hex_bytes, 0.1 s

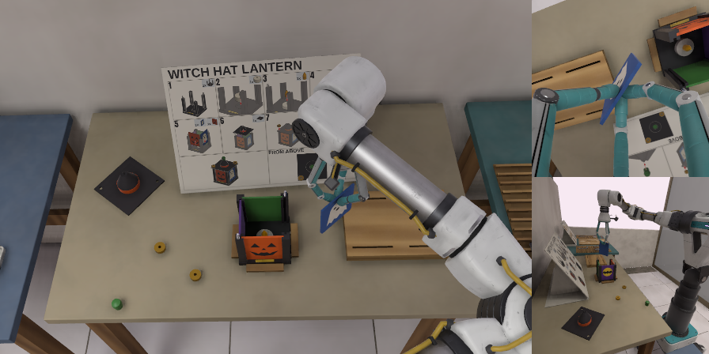R 96 845 509, 0 100 0, -67 0 75, 0, tips 0 -8 199, 4 4 198, -4 3 199. Base. Camera 1048, -4 83 55, 100 4 0

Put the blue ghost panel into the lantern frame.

8668ED7748017FF601DD3800800800800800800800800800800800800
